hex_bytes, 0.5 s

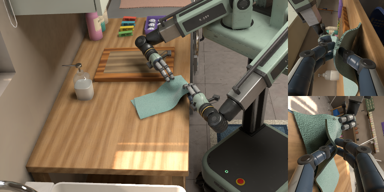R 27 972 1322, 46 27 -84, -10 -93 -35, 0, tips 0 -10 147, 12 5 147, -12 6 148. L 99 980 1244, -38 3 92, 6 100 -1, 4, tips 0 12 146, 12 -7 148, -12 -11 147. Camera 1051, -6 62 78, 100 9 0

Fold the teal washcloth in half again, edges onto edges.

88E73490D99E82A6FFFFF8007E280E80081A80E80081680B8F296C76186B7F8856FFF800800800800800800800800800
